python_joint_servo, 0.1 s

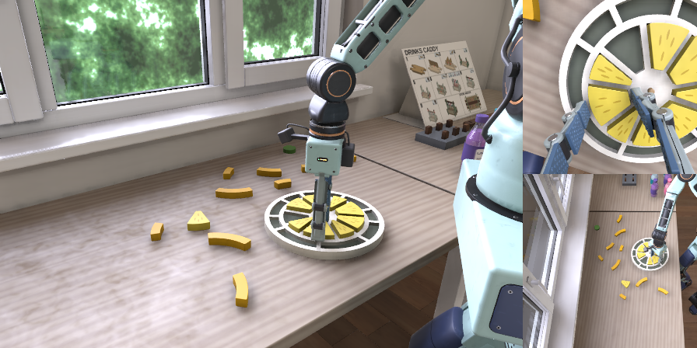R joints -98 -54 -126 133 -81 42 31, 314 -188 45, 0 0 -100, 8 -100 0, 62. Torso joints 353. Base. Camera 192 501 466, 31 -85 -42, -94 -34 0
arm.servo_j([-1.716, -0.943, -2.199, 2.322, -1.414, 0.726, 0.536])
arm.gripper.move(0.062)
torso.move(0.353)
base.move(0.000, 0.000, 0.000)

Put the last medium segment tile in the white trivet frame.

arm.servo_j([-1.685, -0.906, -2.138, 2.322, -1.333, 0.753, 0.473])
